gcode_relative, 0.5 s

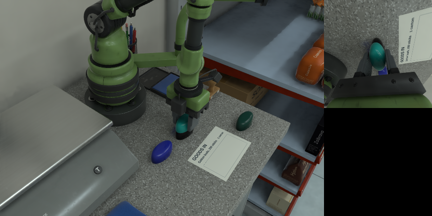R 127 183 43, 0 0 -100, 70 71 0, 35. Camera 675 56 578, -74 9 -66, 11 99 0

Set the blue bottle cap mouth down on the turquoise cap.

G91 G1 X0.4 Y-0.1 Z3.5 A0.0 B0.0 C0.0 S67.8
